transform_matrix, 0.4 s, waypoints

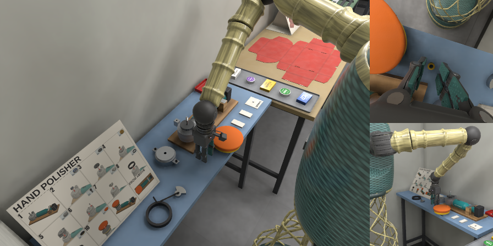R 547 -70 41, 0 0 -100, 0 100 0, 33. Base. Camera 162 527 929, 44 -55 -71, -80 -59 -4
matrix: -1.000 -0.001 -0.004 0.547 -0.001 1.000 0.000 -0.070 0.004 0.000 -1.000 0.041; gripper: 0.033
base: 0.000 0.000 0.000

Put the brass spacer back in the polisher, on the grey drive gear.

matrix: -1.000 -0.001 -0.004 0.547 -0.001 1.000 0.000 -0.070 0.004 0.000 -1.000 0.037; gripper: 0.036
